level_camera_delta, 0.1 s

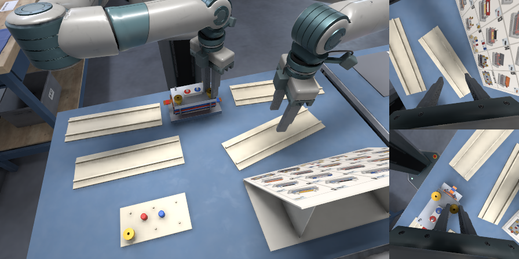R 27 488 491, 0 100 0, 66 0 -75, 26. L 215 474 363, 0 100 0, 1 0 -100, 68. Base. Camera 603, -4 82 57, 100 5 0

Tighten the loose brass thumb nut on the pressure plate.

R500499501500496500514 L500500500 B500500500
